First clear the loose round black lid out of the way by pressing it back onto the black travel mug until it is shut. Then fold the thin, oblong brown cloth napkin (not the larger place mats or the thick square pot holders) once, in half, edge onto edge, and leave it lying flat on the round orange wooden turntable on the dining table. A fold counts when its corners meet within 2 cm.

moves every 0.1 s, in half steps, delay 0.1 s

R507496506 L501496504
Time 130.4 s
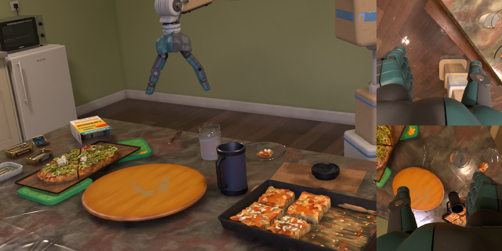C517 R482597687500600501599500513156t500404681i543593684m514593684r486593684l457593684e542523744 L771604618501600501401501486157t500597680i543407683m514407683r486407683l457407683e771566696

R520498501500496500500t500506500i500494500m500494500r500494500l500494500
R539504491498492501500t500511500i500489500m500489500r500489500l500489500
R564508477498486501500t500511500i500489500m500489500r500489500l500489500
R586512466500482500500t500510499i500489499m500489499r500489499l500489499
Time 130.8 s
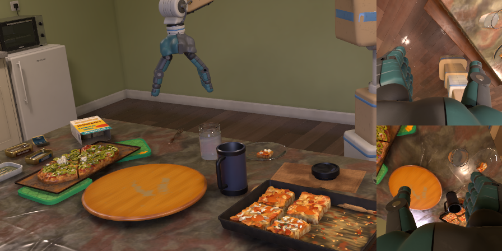C517 R486599685500600501599500517149t500410681i543585684m514585684r486585684l457585684e542521746 L771604618501600501401501487157t500597680i543407683m514407683r486407683l457407683e771566696

R600516458500478500500t500509499i500489500m500489500r500489500l500489500
R605520456497476499500t500510499i500489500m500489500r500489500l500489500 L501498502
R605522456497476499500t500510499i500495500m500495500r500495500l500495500
R604522459499476498500t500509500i500496500m500496500r500496500l500496500
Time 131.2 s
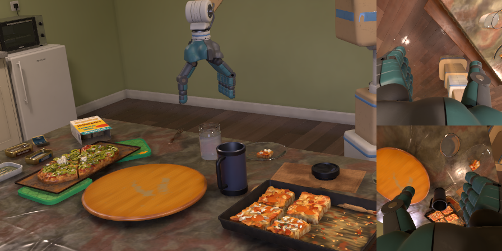C517 R510605673499600501593501536124t500423681i543572684m514572684r486572684l457572684e542518748 L771604618501600501401501487157t500597680i543407683m514407683r486407683l457407683e771566696

R604524459499476498500t500504500i500496500m500496500r500496500l500496500
R604526459497474499500t500501500i500500499m500500499r500500499l500500499
R607528460497474499500t500506501i500497500m500497500r500497500l500497500
R606530464499476498500t500502500
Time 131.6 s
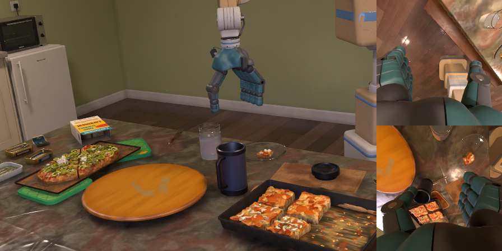C517 R532612664499600501585501553118t500427681i543570683m514570683r486570683l457570683e543532746 L771604618501600501401501486157t500597680i543407683m514407683r486407683l457407683e771566696

R607534466499474498500t500505500
R606536469499474498500t500509501i500495501m500495501r500495501l500495501
R603538472499474498500t500501500i500499500m500499500r500499500l500499500
R604540474499474498500t500498500
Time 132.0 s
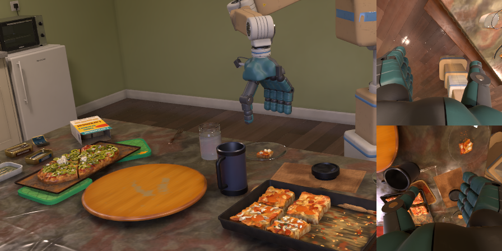C517 R555621656499600500573500568108t500433681i543567684m514567684r486567684l457567684e549554739 L771604618501600501401501486157t500597680i543407683m514407683r486407683l457407683e771566696

R605544478499474498500t500496499i500502499m500502499r500502499l500502499
R606544480500472500500
R601548479498474501500i500501500m500501500r500501500l500501500
R600556480498476501500
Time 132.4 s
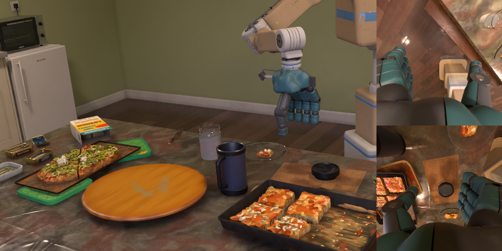C517 R577632650499600500557500582113t500429681i543568683m514568683r486568683l457568683e564576732 L771604618501600501401501486157t500597680i543407683m514407683r486407683l457407683e771566696

R586566483500478500500
R574572486499480498500
R556566491499486498500
R537550496498492501500
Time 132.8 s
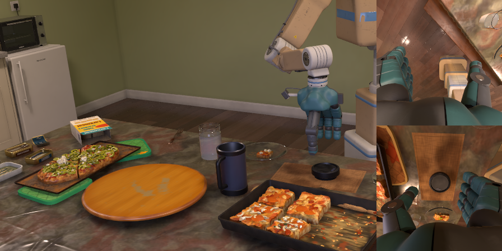C517 R594647646500600500545500589114t500429680i543569684m514569684r486569684l457569684e581591728 L771604618501600501401501486157t500597680i543407683m514407683r486407683l457407683e771566696

R519528499498496501500
R507508502
R503498503
R501496504500500500500
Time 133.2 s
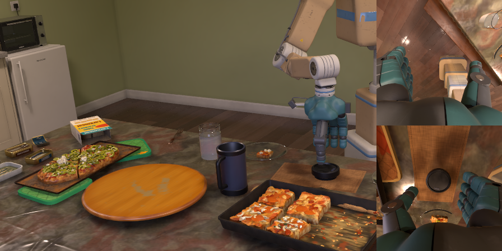C517 R596651646500600500543500590114t500429680i543569684m514569684r486569684l457569684e585593728 L771604618501600501401501486157t500597680i543407683m514407683r486407683l457407683e771566696

hold
R501508502t500501500
R501526502t500506500i500498500m500498500r500498500l500498500
R501544502t500502500
R501552502t500505500
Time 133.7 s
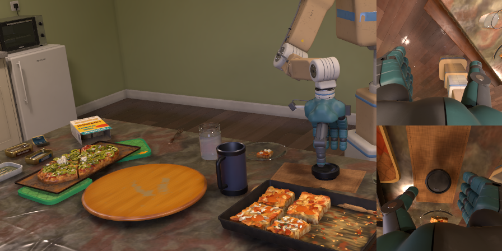C517 R596656646500600500543500590111t500431680i543568684m514568684r486568684l457568684e587595729 L771604618501600501401501486157t500597680i543407683m514407683r486407683l457407683e771566696

R503550501t500510500i500495500m500495500r500495500l500495500
R501542502t500502500i500499500m500499500r500499500l500499500
R503524503t500498500i500499500m500499500r500499500l500499500
R501506504
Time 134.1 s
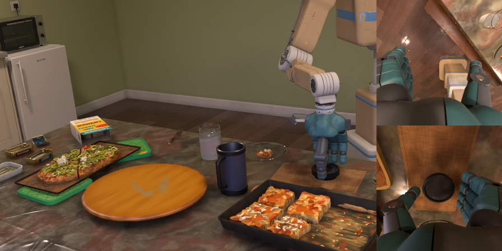C517 R596667646500600500543499590103t500436680i543565684m514565684r486565684l457565684e591597729 L771604618501600501401501486157t500597680i543407683m514407683r486407683l457407683e771566696

hold
R501496502t500501500
Rt500507500i500494500m500494500r500494500l500494500
Rt500512500i500489500m500489500r500489500l500489500
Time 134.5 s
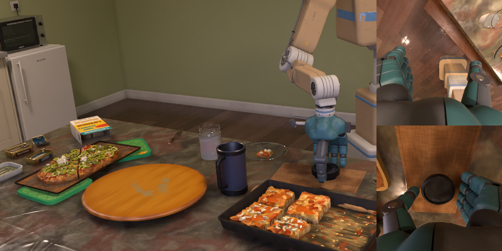C517 R596667646500600500543500590106t500433680i543565684m514565684r486565684l457565684e591597729 L771604618501600501401501486157t500597680i543407683m514407683r486407683l457407683e771566696

Rt500512500i500488500m500488500r500488500l500488500
Rt500512500i500488500m500488500r500488500l500488500
Rt500501500i500500499m500500499r500500499l500500499
Rt500507500i500498500m500498500r500498500l500498500
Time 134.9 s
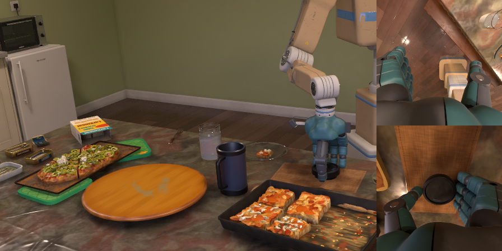C517 R596667646500600500543500590084t500443680i543553684m514553684r486553684l457553684e591597729 L771604618501600501401501486157t500597680i543407683m514407683r486407683l457407683e771566696

Rt500517499i500495500m500495500r500495500l500495500
Rt500525497i500490500m500489500r500490500l500490500
Rr500490499
Rt500524496i500488499m500487499r500487499l500488499
hold
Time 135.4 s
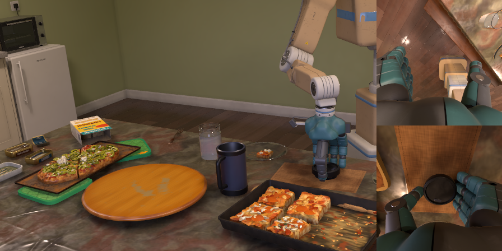C517 R596667646500600500543500590081t500447680i543553684m514553684r486553684l457553684e591597729 L771604618501600501401501486157t500597680i543407683m514407683r486407683l457407683e771566696

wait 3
R501494504
R501492504
R501492504
hold
hold
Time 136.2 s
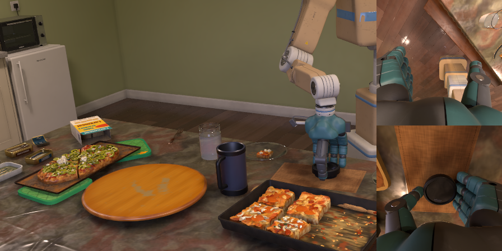C517 R596667646500600500543500590081t500447680i543553684m514553684r486553684l457553684e591597730 L771604618501600501401501486157t500597680i543407683m514407683r486407683l457407683e771566696

R498472501500498500500
R490444497
R476420494500498500500
R463410493500496500500
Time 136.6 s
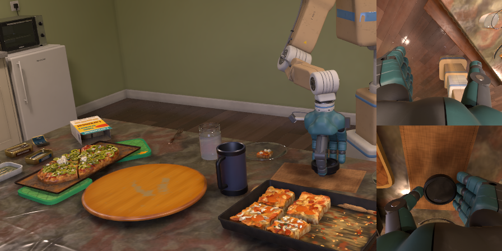C517 R594659645500600500542500591081t500447680i543553684m514553684r486553684l457553684e586594729 L771604618501600501401501486157t500597680i543407683m514407683r486407683l457407683e771566696

R449406490500494500500
R439406487502494499500
R435410487502494499500
R432414486500494500500
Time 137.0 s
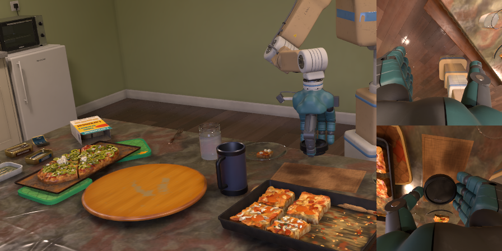C517 R583640643500600500538500592081t500447680i543553684m514553684r486553684l457553684e572582725 L771604618501600501401501486157t500597680i543407683m514407683r486407683l457407683e771566696

R426424486500494500500
R419432485500494500500
R410444484500492500500
R405454482498492501500
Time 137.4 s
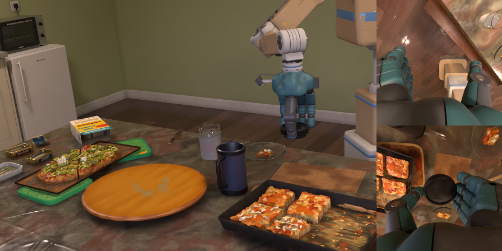C517 R566625639500600501534499594081t500447680i543553684m514553684r486553684l457553684e562567721 L771604618501600501401501486157t500597680i543407683m514407683r486407683l457407683e771566696

R400466481498492501500
R400478481499492503500
R400490481499492503500
R405496484499494503500
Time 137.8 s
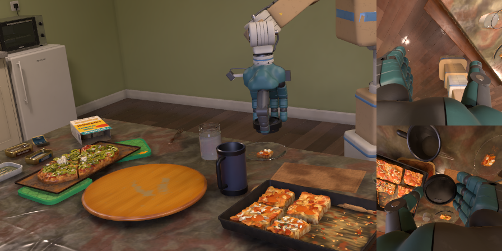C517 R544619634501600501527499596081t500447680i543553684m514553684r486553684l457553684e561558714 L771604618501600500401501486157t500597680i543407683m514407683r486407683l457407683e771566696

R425498489500494504500
R450498494
R478498498
hold
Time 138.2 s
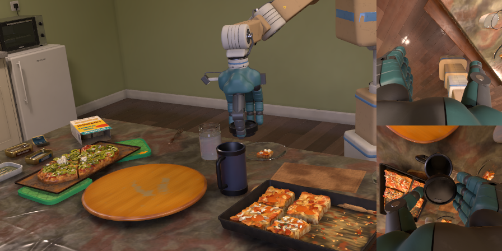C517 R528619631501600501524499597081t500447680i543553684m514553684r486553684l457553684e564553706 L771604618501600501401501487157t500597680i543407683m514407683r486407683l457407683e771566696

R504496505
R502496506499500503500
R500498504
R484504508
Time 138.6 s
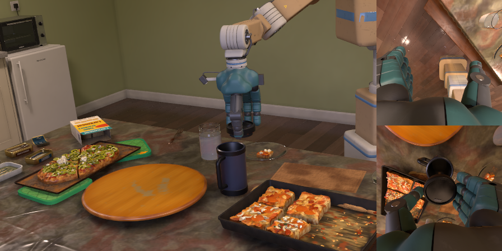C517 R528620631500600501524499597081t500447680i543553684m514553684r486553684l457553684e564554707 L771604618501600501401501486157t500597680i543407683m514407683r486407683l457407683e771566696

R470512512
R465526514
R469536514
R483536511
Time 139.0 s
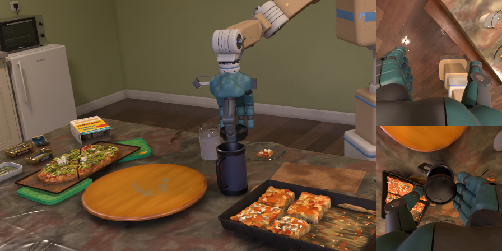C517 R521625632501600501524499597081t500447680i543553684m514553684r486553684l457553684e566551701 L771604618501600500401501486157t500597680i543407683m514407683r486407683l457407683e771566696

R497530510
R506514509
hold
hold
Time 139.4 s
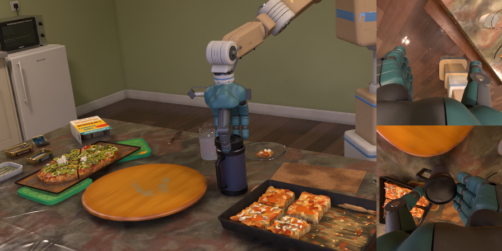C517 R518630632500600500524500597081t500447680i543553684m514553684r486553684l457553684e569549697 L771604618501600501401501487157t500597680i543407683m514407683r486407683l457407683e771566696

hold
R510502509
R511506511
R511508513
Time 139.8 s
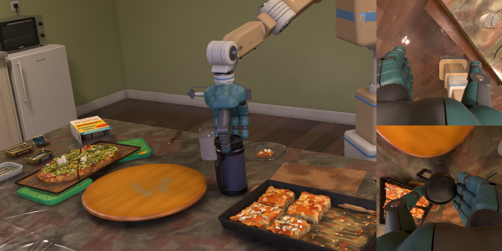C517 R518630632500600500524500597081t500447680i543553684m514553684r486553684l457553684e570548696 L771604618501600501401501486157t500597680i543407683m514407683r486407683l457407683e771566696

R512510515
R512512515
R513512516
R515512516
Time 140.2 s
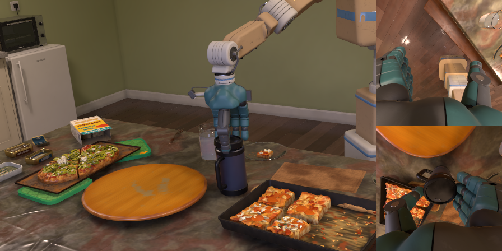C517 R518631632499600499524501597081t500447680i543553684m514553684r486553684l457553684e570548696 L771604618501600501401501486157t500597680i543407683m514407683r486407683l457407683e771566696

hold
hold
hold
hold
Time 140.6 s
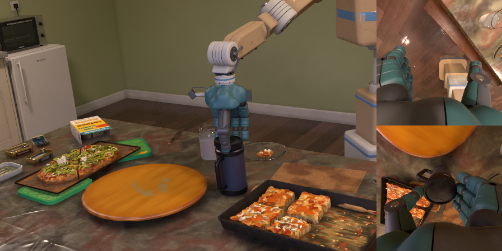C517 R518631631498600499524502597081t500447679i543553684m514553684r486553684l457553684e570548696 L771604618501600501401501487157t500597680i543407683m514407683r486407683l457407683e770566696

hold
R514508518
R514506518
R514504518
R514502518
R515500516
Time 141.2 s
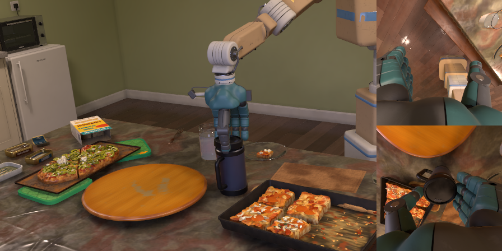C517 R518631632499600499524501597081t500447679i543553684m514553684r486553684l457553684e569550698 L771604618501600501401501486157t500597680i543407683m514407683r486407683l457407683e771566696

R513500512
R512498508
R512496508
hold
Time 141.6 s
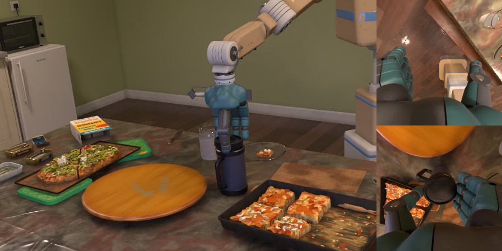C517 R518630632499600500524500597081t500447679i543553684m514553684r486553684l457553684e570548696 L771604618501600501401501486157t500597680i543407683m514407683r486407683l457407683e771566696

hold
hold
hold
R511496513
R510494513
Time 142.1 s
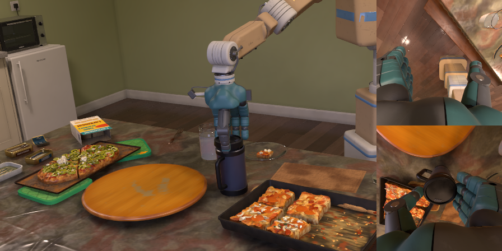C517 R518630632499600500524500597081t500447679i543553684m514553684r486553684l457553684e570548696 L771604618501600501401501486157t500597680i543407683m514407683r486407683l457407683e771566696

hold
R508492510
hold
R513496510
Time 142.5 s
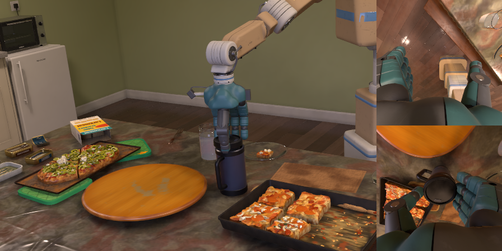C517 R518630632500600500524500597081t500447679i543553684m514553684r486553684l457553684e571546694 L771604618501600501401501486157t500597680i543407683m514407683r486407683l457407683e771566696

R511498513
R511500513
R510500513
R510498513
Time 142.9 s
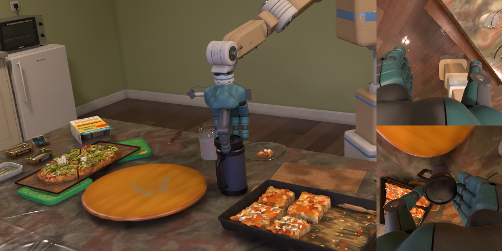C517 R518630632500600500524500597081t500447679i543553684m514553684r486553684l457553684e571546695 L771604618501600501401501486157t500597680i543407683m514407683r486407683l457407683e771566696

R511496513
hold
R511494511
R512494508
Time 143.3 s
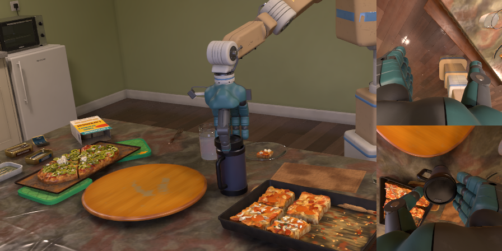C517 R518630632500600500524500597081t500447679i543553684m514553684r486553684l457553684e570548696 L771604618501600501401501487157t500597680i543407683m514407683r486407683l457407683e771566696

hold
R512492508
R512492508
hold
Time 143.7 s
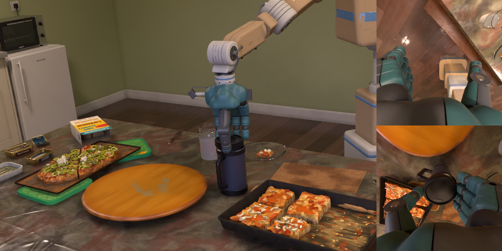C517 R519630631500600500524500597081t500447679i543553684m514553684r486553684l457553684e570548696 L771604618501600501401501487157t500597680i543407683m514407683r486407683l457407683e771566696

hold
R509492512
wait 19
R509492512500498500500
hold
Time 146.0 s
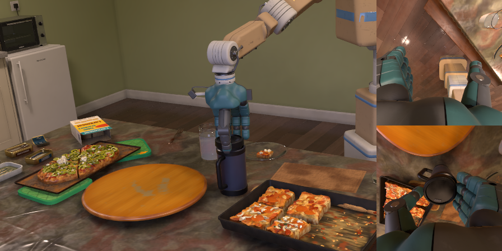C517 R518630631500600501523499597081t500447679i543553684m514553684r486553684l457553684e571547695 L771604618501600501401501486157t500597680i543407683m514407683r486407683l457407683e771566696

hold
hold
hold
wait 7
R511492513
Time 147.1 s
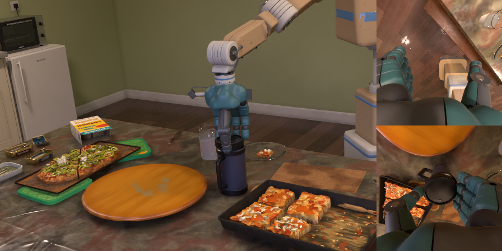C517 R519630631500600501523499597081t500447679i543553684m514553684r486553684l457553684e571546694 L771604618501600501401501486157t500597680i543407683m514407683r486407683l457407683e771566696

hold
hold
hold
hold
hold
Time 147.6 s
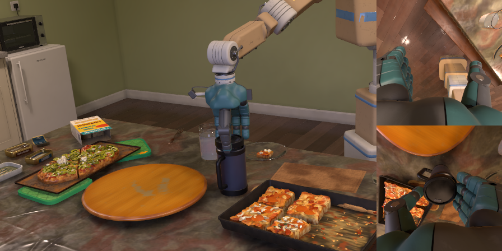C517 R519630631500600501523499597081t500447679i543553684m514553684r486553684l457553684e570548696 L771604618501600501401501486157t500597680i543407683m514407683r486407683l457407683e771566696

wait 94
R507490512498502501500
R506486515498504501500
R505488519498502501500
R507492519
